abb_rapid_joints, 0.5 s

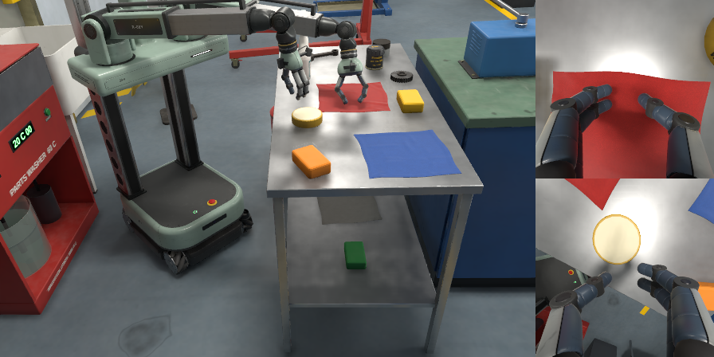R joints -26 94 271 4 -87 35, 690 157 930, 8 11 -99, 98 -17 6, 35, tips 0 -27 145, 12 25 146, -12 25 146. L joints 24 85 253 18 -73 16, 740 397 833, 32 -19 -93, -70 -70 -10, 36, tips 0 27 145, 12 -25 146, -12 -25 146. Torso joints 614. Camera 1688 -818 1553, -63 52 -57, 67 74 -6
T_ROB_R: MoveAbsJ [-25.6,94.0,270.5,4.1,-87.2,35.3], vmax, fine, tool0;
T_ROB_R: g_MoveTo 34.8;
T_ROB_R: Set_thumb [0.0,-26.6,145.2];
T_ROB_R: Set_index [11.5,25.4,146.2];
T_ROB_R: Set_middle [-11.5,25.4,146.2];
T_ROB_L: MoveAbsJ [24.0,84.6,253.0,18.5,-72.5,16.2], vmax, fine, tool0;
T_ROB_L: g_MoveTo 35.5;
T_ROB_L: Set_thumb [0.0,27.2,145.4];
T_ROB_L: Set_index [11.5,-25.5,146.3];
T_ROB_L: Set_middle [-11.5,-25.5,146.3];
Set_torso [614.5];

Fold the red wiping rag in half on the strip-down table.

T_ROB_R: g_MoveTo 35.3;
T_ROB_R: Set_thumb [0.0,-26.8,145.3];
T_ROB_R: Set_index [11.5,25.7,146.2];
T_ROB_R: Set_middle [-11.5,25.7,146.2];
T_ROB_L: MoveAbsJ [24.1,83.1,255.0,18.7,-71.3,15.9], vmax, fine, tool0;
T_ROB_L: g_MoveTo 35.7;
T_ROB_L: Set_thumb [0.0,27.1,145.4];
T_ROB_L: Set_index [11.5,-25.8,146.3];
T_ROB_L: Set_middle [-11.5,-25.8,146.3];
